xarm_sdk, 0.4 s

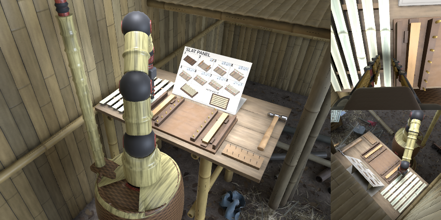R 493 298 854, -2 -1 -100, -1 -100 1, 37. Base. Camera -522 -485 1713, 66 44 -61, 54 -84 -2
arm.set_servo_cartesian([492.9, 298.2, 853.8, 179.4, 1.0, -0.6])
arm.set_gripper_position(238)
base.move(0.0, 0.0, 0.0)

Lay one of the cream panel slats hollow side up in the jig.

arm.set_servo_cartesian([545.4, 296.9, 831.7, 179.4, 0.5, -0.7])
